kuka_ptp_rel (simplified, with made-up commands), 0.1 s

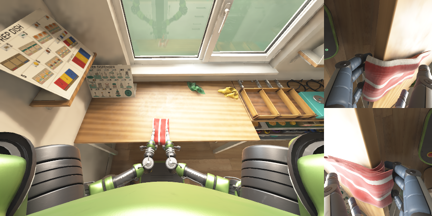R joints -66 -28 101 -81 -59 -71, 332 -33 760, 54 15 -83, -84 6 -54, 102, tips 0 -97 133, 12 21 147, -12 22 147. L joints -62 -31 103 -83 -54 -70, 332 57 759, 54 -15 -83, 84 5 54, 101, tips 0 97 132, 12 -21 147, -12 -21 147. Torso joints 648. Base. Head 0 58. Camera 100 0 1640, 53 0 -85, 0 -100 0

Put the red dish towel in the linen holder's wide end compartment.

R: PTP_REL {A1 -0.34, A2 -0.20, A3 0.66, A4 0.32, A5 -0.40, A6 -0.45}
R: GRIP(101.4)
L: PTP_REL {A1 -0.47, A2 -0.28, A3 0.64, A4 0.36, A5 -0.49, A6 -0.37}
L: GRIP(101.4)
